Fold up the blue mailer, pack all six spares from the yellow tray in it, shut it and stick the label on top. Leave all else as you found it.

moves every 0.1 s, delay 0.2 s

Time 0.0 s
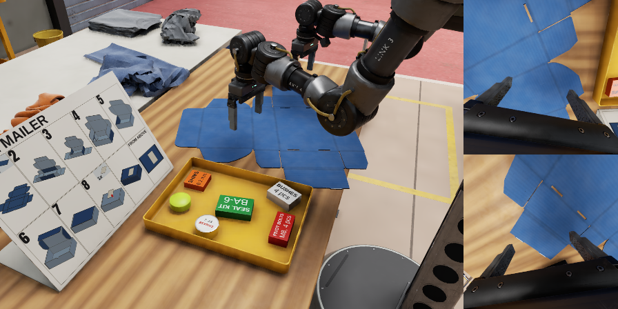C536 R563637556500600500436500423110e630591517 L510637477500600500436500423110e561594420

hold
B498500497
B493500490
B486500479
B479501469
R504498499 L503498500 B472501459
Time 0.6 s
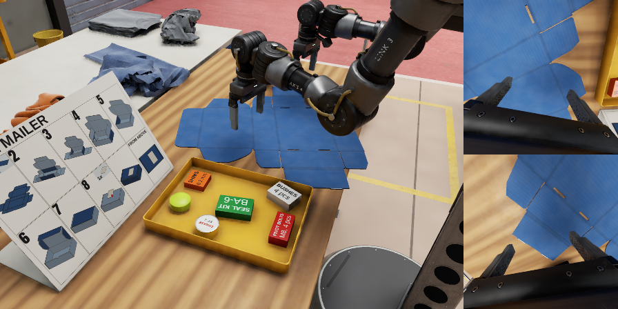C536 R566637556500600500435500424110e632591516 L512637479500600500435500424110e562594420

B465501451
R502499500 B460502443
L501499499 B456503435
R501500500 B451503430
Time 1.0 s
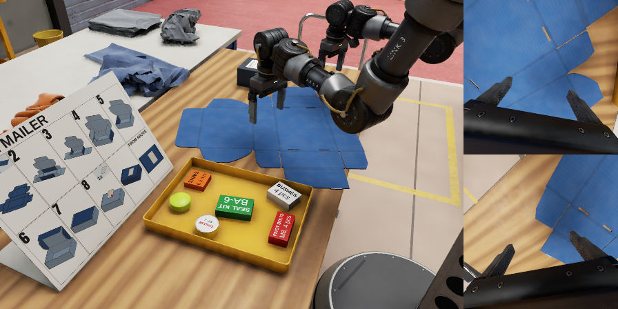C536 R593637555500600500426500433110e650591508 L528637486500600500426500433110e569594421

B447504426
L501499499 B446504422
B445504422
B443504421
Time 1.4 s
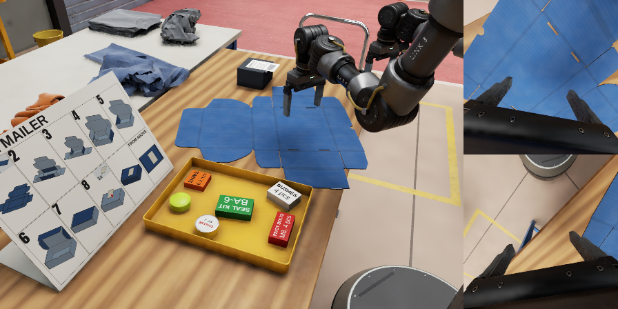C536 R636637547500600500413500451110e680591489 L558637493500600500413500451110e582594421

B443504420
B446504423
B449504426
B452504431
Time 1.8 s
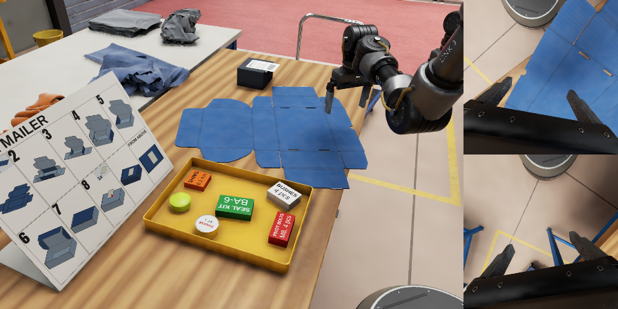C536 R679637526500600500404500473110e708591459 L591637492500600500404500473110e597594417

B455503438
B460503446
B466502452
L499500500 B472502461
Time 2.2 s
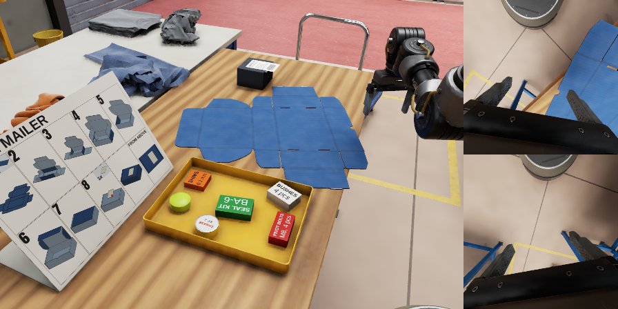C536 R711637501500600500400500494110e727591429 L618637486500600500400500494110e609594411

R499501502 B478501471
R498501502 B486501480
L498501501 B493501489
B500501495
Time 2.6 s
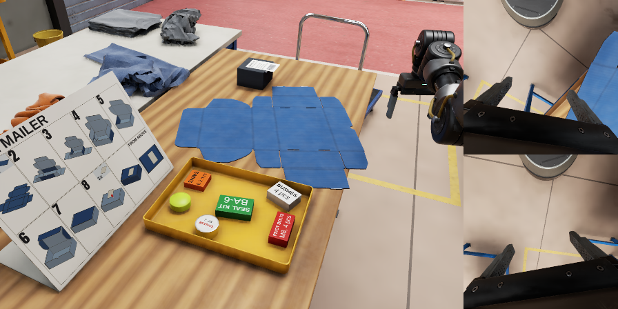C536 R726637484500600500400500505110e735591409 L632637480500600500400500505110e615594405

B509501498
L499501501 B518501497
B526501495
B534500494
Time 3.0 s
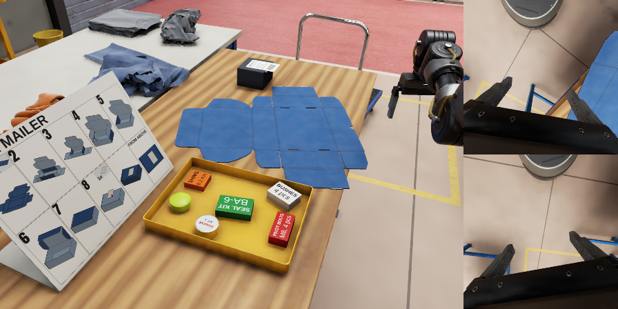C536 R726637485500600500400500505110e735591408 L631637481500600500400500505110e616594405

R500501502 B542500493
B549500495
B554500496
L500501501 B560500496
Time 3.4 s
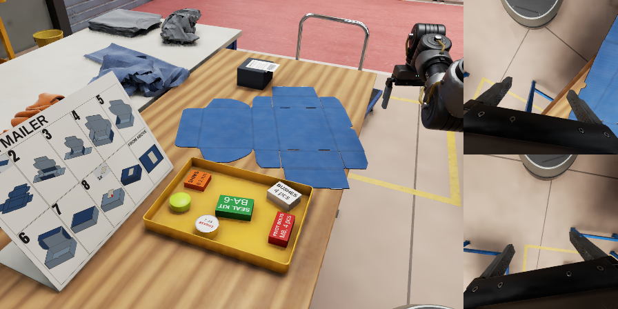C536 R727637501500600500400500505110e736591422 L633637497500600500400500505110e617594420

B565500496
B567499497
B570499497
B571499498
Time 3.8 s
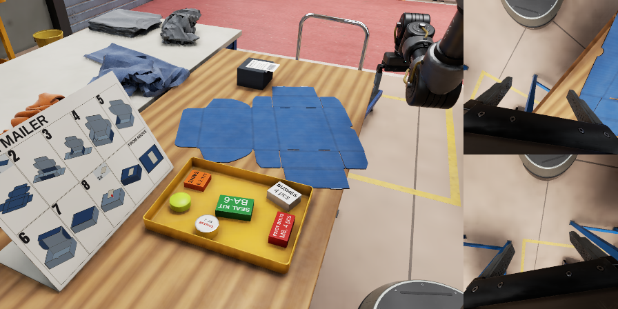C536 R729637527500600500400500505110e737591447 L634637524500600500400500505110e618594445

B571499499
B570499499
B567499500
B564499501
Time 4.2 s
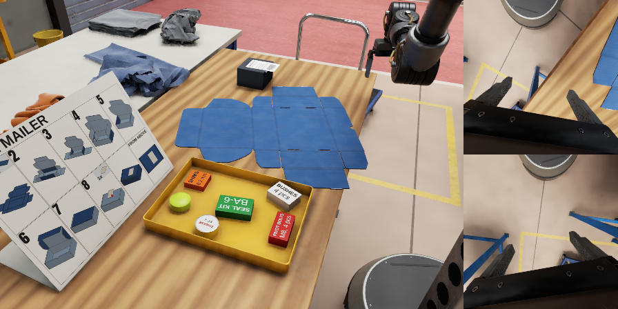C536 R732637562500600500400500506110e740591485 L637637559500600500400500506110e621594483

B560500501
B555500502
B547500500
B543500500
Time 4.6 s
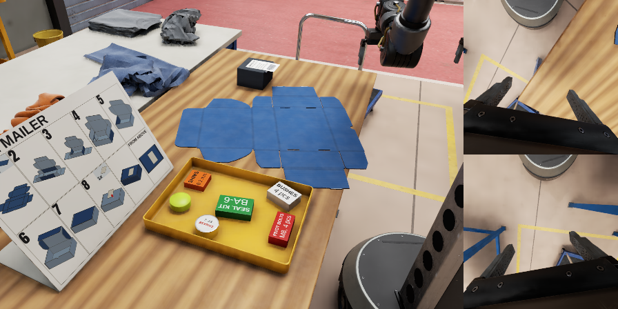C536 R733637588500600500400500506110e741591511 L638637585500600500400500506110e622594509

B535500500
B526500500
B517500500
B509500500
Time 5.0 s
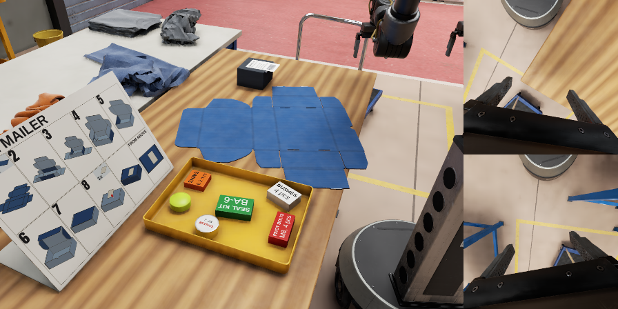C536 R734637602500600500400500506110e742591524 L639637599500600500400500506110e623594522

B503500503
B500500508
B499500516
B500500524
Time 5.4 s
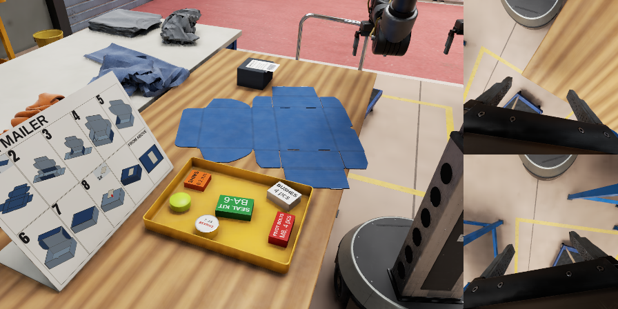C536 R734637606500600500400500505110e742591529 L639637602500600500400500505110e623594527

R499500501 B500500531
R498500501 B500500537
L499500499 B500500544
B500500550
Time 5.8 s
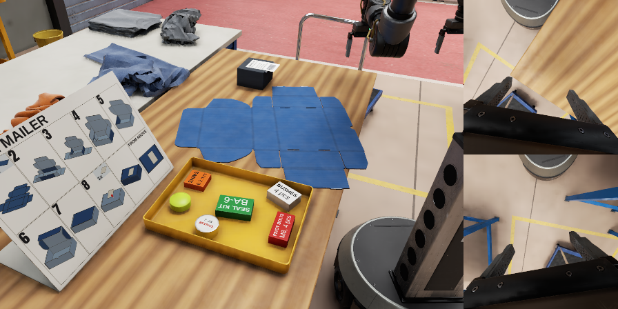C536 R724637609500600500400500498110e739591532 L630637599500600500400500498110e620594523

B499500556
L499500500 B499500562
R499500500 B500500567
B500500570
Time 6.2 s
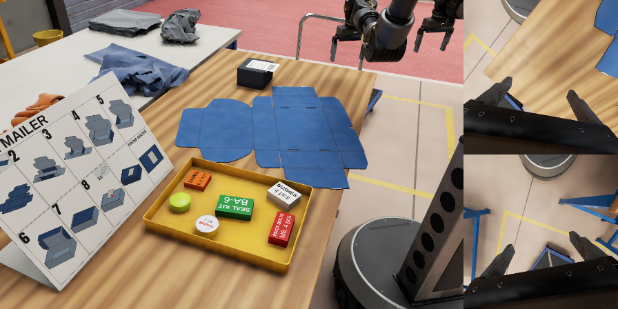C536 R702637614500600500402500483110e730591540 L611637589500600500402500483110e613594514

B500500575
B500500578
L500499499 B500500581
B500500582
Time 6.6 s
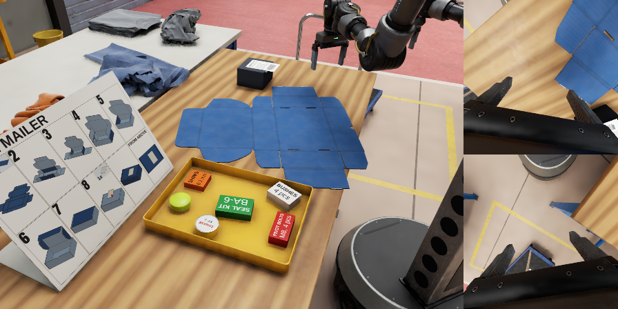C536 R671637616500600500408500462110e715591549 L588637571500600500408500462110e607594499

B500500583
B500500584
B500500586
L500500499 B500500585
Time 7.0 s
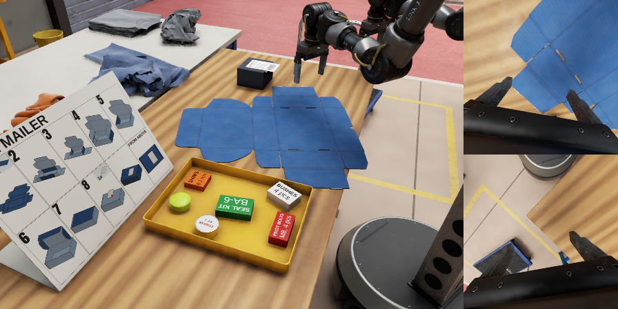C536 R637637609500600500420500440110e695591555 L566637546500600500420500440110e603594480

B500500583
B500500579
B499500576
B499500575
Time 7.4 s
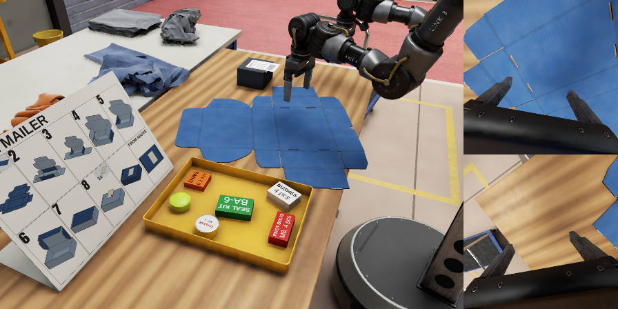C536 R604637594500600500437500422110e674591557 L552637514500600500437500422110e604594460

B500500570
B500500565
L500500501 B500500561
B500500555
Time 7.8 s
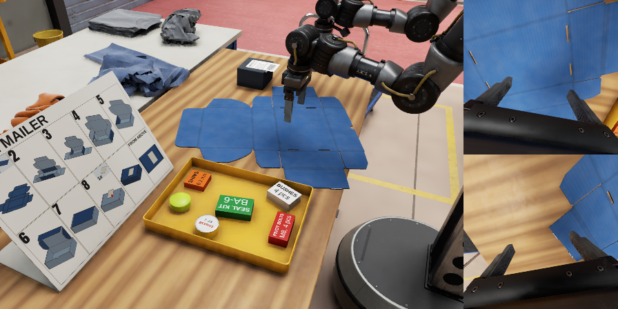C536 R580637575500600500456500410110e656591553 L547637486500600500456500410110e609594444

B500500548
R501500501 B500500542
L500500501 B500500535
B500500529
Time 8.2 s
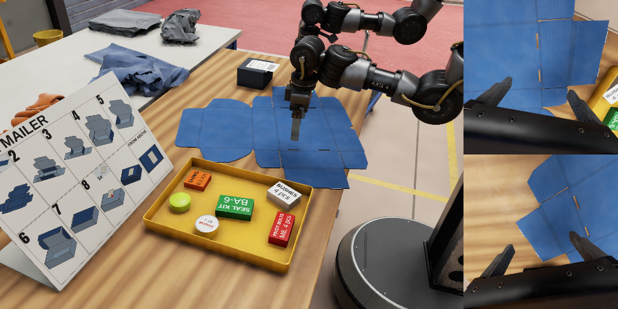C536 R565637557500600500471500404110e643591548 L546637464500600500471500404110e615594432

B500500522
R501500501 B500500514
L500499501 B500500506
hold
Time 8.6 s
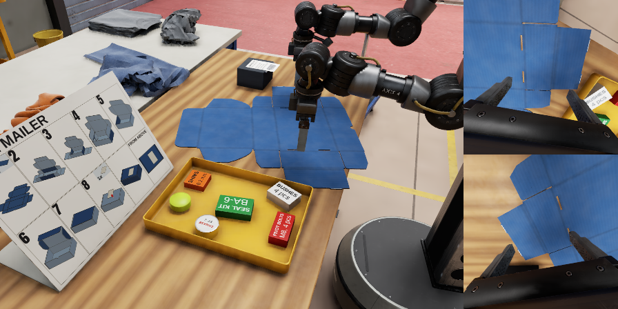C536 R559637548500600500479500402110e636591544 L548637454500600500479500402110e619594426

hold
hold
R500499500
hold
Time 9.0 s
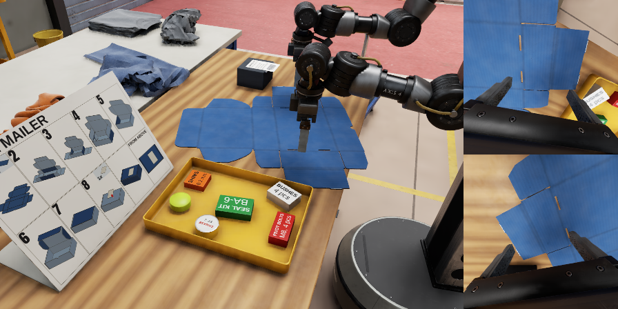C536 R559637548500600500479500402110e636591544 L548637454500600500479500402110e619594426

hold
hold
R500501500 L500501500
R500507500e500507500 L500507500e500507500
R500516500e500516500 L500516500e500516500
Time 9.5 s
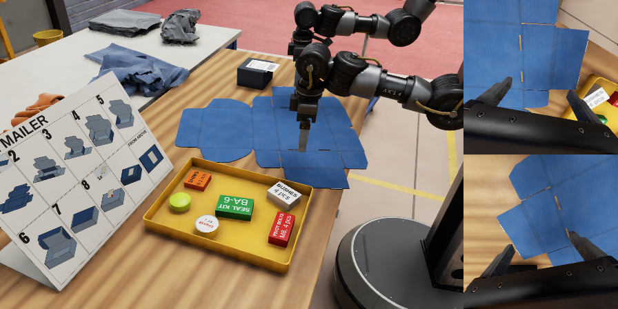C536 R559637548500600500479500402110e636591544 L548637454500600500479500402110e619594426

R500524500e500523500 L500524500e500523500
R500528500e501524500 L500528500e501524500
R500527500e501523500 L500527500e501523500
R500524500e500522500 L500523500e500522500
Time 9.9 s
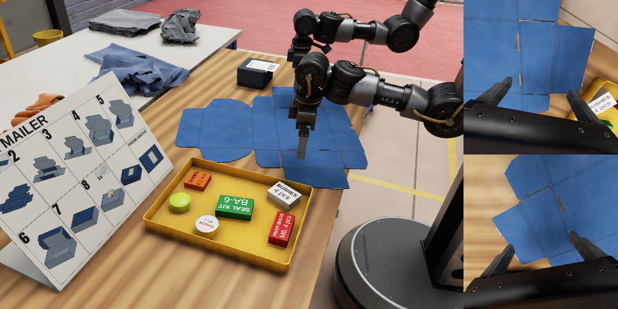C536 R559644548500600500479500402110e636596544 L548644454500600500479500402110e619599426

R500520500e500522500 L500520500e500522500
R500515500e499522500 L500515500e499522500
R500507500e500514500 L500508500e499514500
R500502500 L500502500
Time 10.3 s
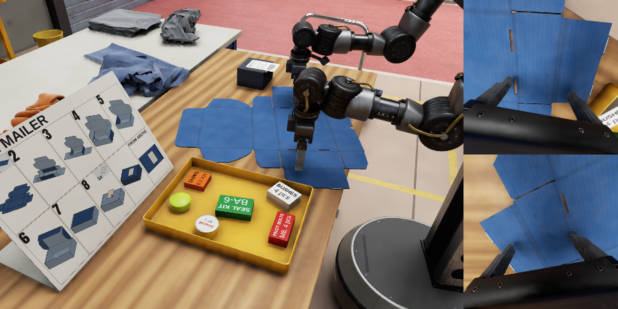C536 R559653548500600500479500402110e636605544 L548653454500600500479500402110e619608426

hold
hold
hold
R498498500500500501470 L498498500500500501470
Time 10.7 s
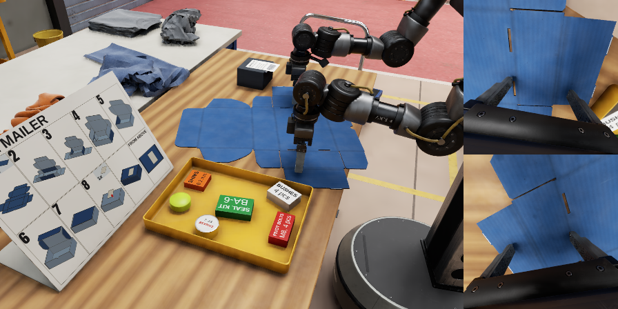C536 R559654548500600500479500402110e636608544 L548654454500600500479500402110e619612426

R488486502502500507500 L489485503502500508500
R478471505503500515500 L479470505503500515500
R472459506504500519500 L473460506504500519500
R474458505504500519500 L473460505504500518500
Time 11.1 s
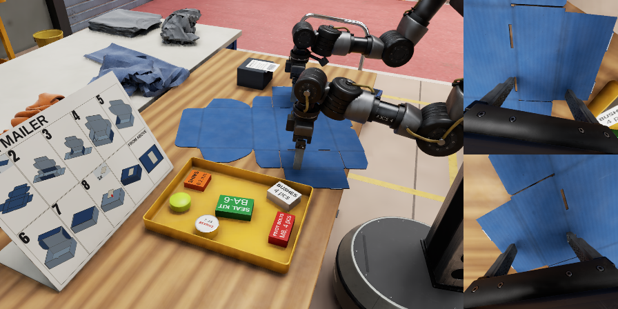C536 R556651548494600502479500402093e636608544 L545651454493600502479500402094e619612426

R482471503503500513500 L481473503503500512500
R492488502 L491489501
R498498500
hold
